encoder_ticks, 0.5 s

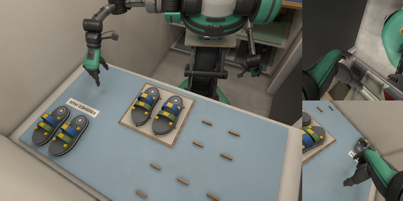R joints 127 102 -104 109 80 -73 16, 438 -499 982, -8 2 -100, 99 -15 -8, 57, tips 15 -2 125, 15 96 127, 6 44 73, -10 40 65, -21 39 58. L joints -51 -2 4 134 -19 -101 43, 11 275 653, -77 -19 -61, -25 -78 57, 96, tips 15 12 123, 21 -106 124, 4 -106 125, -13 -107 122, -28 -104 102. Torso joints 213. Base. Camera 969 -100 1596, -55 -19 -81, -18 98 -10
3495,3213,860,3288,2962,1219,2230,57,15,-2,125,15,96,127,6,44,73,-10,40,65,-21,39,58,1473,2022,2098,3574,1836,898,2532,96,15,12,123,21,-106,124,4,-106,125,-13,-107,122,-28,-104,102,213,0,0,2048

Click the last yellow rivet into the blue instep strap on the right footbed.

3445,2998,849,3216,2952,1231,2410,35,15,14,125,15,82,126,6,44,75,-10,40,67,-21,39,60,1473,2022,2098,3574,1836,898,2532,96,15,12,123,21,-106,124,4,-106,125,-13,-107,122,-28,-104,102,213,0,0,2048
